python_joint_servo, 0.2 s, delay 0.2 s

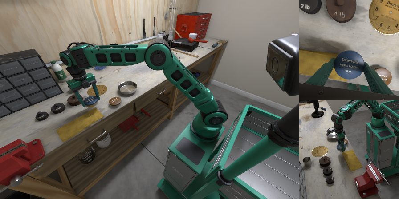R joints -37 41 5 59 19 79 20, 841 384 77, 0 1 -100, 3 -100 -1, 83. Camera 217 508 556, 52 -54 -67, -72 -69 0
arm.servo_j([-0.644, 0.708, 0.094, 1.034, 0.334, 1.380, 0.352])
arm.gripper.move(0.083)

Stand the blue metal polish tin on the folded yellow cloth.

arm.servo_j([-0.787, 0.801, 0.061, 0.882, 0.375, 1.445, 0.437])
arm.gripper.move(0.076)
